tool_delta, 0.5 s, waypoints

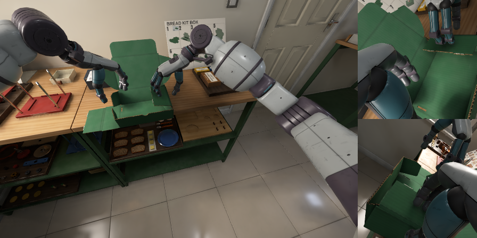R -55 371 519, -17 98 -4, -95 -18 -24, 48, tips 21 24 153, 30 91 154, 6 92 154. L -258 324 453, -2 100 -5, -46 -6 -89, 82, tips 22 -7 153, 30 -108 155, 6 -110 154. Base. Camera 1320, 0 73 68, 100 0 0

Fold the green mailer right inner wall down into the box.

R500499503500500500500t501501500i500499500m500499500 L467490501502499541482t500492500i500507500m500507500 B500500500
